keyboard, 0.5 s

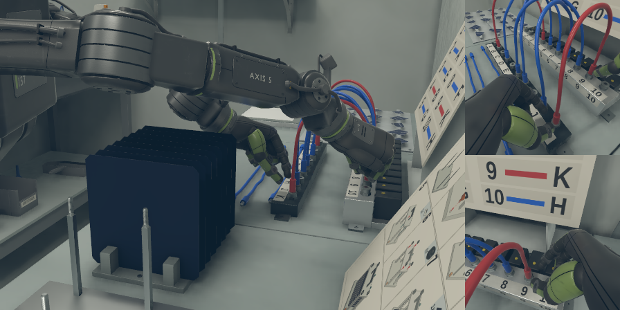R 247 299 864, 16 80 57, 95 2 -30, 7, tips 15 31 124, 16 62 125, 6 44 65, -10 42 58, -22 40 52. L 97 324 899, 51 80 -32, -54 2 -84, 7, tips 15 -32 124, 16 -63 125, 7 -44 65, -10 -42 58, -21 -41 53. Base. Camera 391, 1 31 95, 100 -2 0

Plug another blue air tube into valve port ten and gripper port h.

R> a56 r58 s33 k12 j3 middle 0 0 5 ring 0 1 4 little 0 1 3 L> a40 r47 w72 i22 e14 j9 index 0 1 1 middle 0 -1 3 ring 0 1 6 little -1 2 3
